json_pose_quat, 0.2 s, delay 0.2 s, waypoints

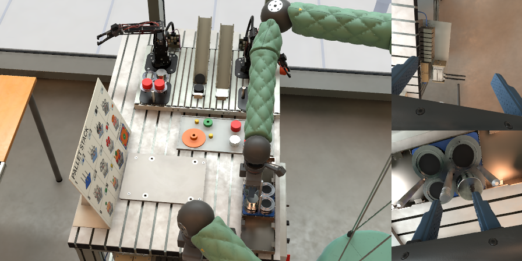R 590 101 74, 0 0 -100, -10 99 0, 46. L 698 483 276, 0 0 -100, 0 100 0, 110. Base. Camera 565 1105 1601, 13 -61 -78, -98 -21 0
{"right": {"position": [0.590, 0.101, 0.074], "rotation": [0.001, 0.052, -0.999, 0.000], "gripper": 0.046}, "left": {"position": [0.698, 0.483, 0.276], "rotation": [0.001, 0.000, -1.000, 0.000], "gripper": 0.110}, "base": [0.000, 0.000, 0.000]}

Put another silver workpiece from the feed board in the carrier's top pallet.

{"right": {"position": [0.613, 0.005, 0.079], "rotation": [0.001, 0.051, -0.999, 0.001], "gripper": 0.057}, "left": {"position": [0.698, 0.482, 0.276], "rotation": [0.000, 0.000, -1.000, -0.001]}, "base": [0.000, 0.001, 0.000]}
